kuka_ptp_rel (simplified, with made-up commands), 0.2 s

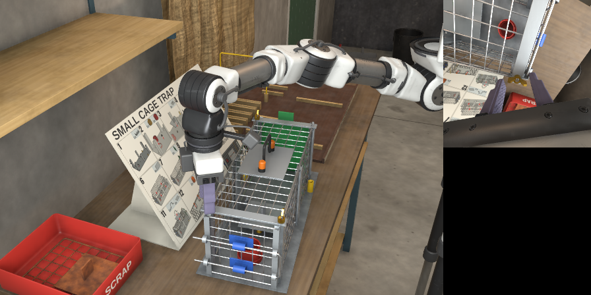R joints -36 108 -99 43 -71 97 45, 597 574 179, 0 0 -100, -57 82 0, 43. Torso joints 575. Base. Camera 265 1237 732, 35 -78 -51, -92 -40 -2

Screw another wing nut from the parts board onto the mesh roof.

PTP_REL {A1 -0.19, A2 -0.62, A3 1.31, A4 -0.42, A5 -1.33, A6 0.54, A7 -22.21}
